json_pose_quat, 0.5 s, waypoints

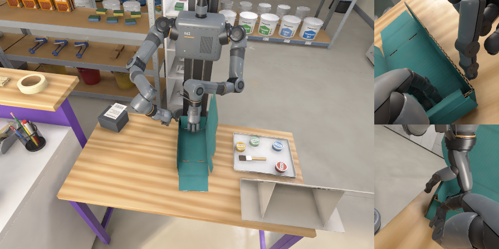R 570 -122 864, -24 -3 -97, -10 99 -1, 0, tips 35 77 95, 30 110 121, 6 40 65, -13 38 59. L 529 16 829, -31 -5 -95, -94 -14 32, 52, tips 17 -12 124, 27 -81 124, 6 -81 124, -16 -81 121. Base. Camera 1391 75 1752, -68 -6 -73, -13 99 3
{"right": {"position": [0.570, -0.122, 0.864], "rotation": [0.123, 0.050, -0.991, 0.009], "gripper": 0.000, "thumb": [0.035, 0.077, 0.095], "index": [0.030, 0.110, 0.121], "middle": [0.006, 0.040, 0.065], "ring": [-0.013, 0.038, 0.059]}, "left": {"position": [0.529, 0.016, 0.829], "rotation": [0.122, 0.747, -0.646, -0.105], "gripper": 0.052, "thumb": [0.017, -0.012, 0.124], "index": [0.027, -0.081, 0.124], "middle": [0.006, -0.081, 0.124], "ring": [-0.016, -0.081, 0.121]}, "base": [0.000, 0.000, 0.000]}

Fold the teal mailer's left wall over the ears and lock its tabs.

{"right": {"position": [0.569, -0.111, 0.863], "index": [0.029, 0.110, 0.121]}, "left": {"position": [0.529, 0.017, 0.826], "rotation": [0.124, 0.747, -0.645, -0.109], "gripper": 0.054, "thumb": [0.017, -0.013, 0.124], "index": [0.027, -0.086, 0.125], "middle": [0.006, -0.082, 0.125], "ring": [-0.016, -0.082, 0.121]}}
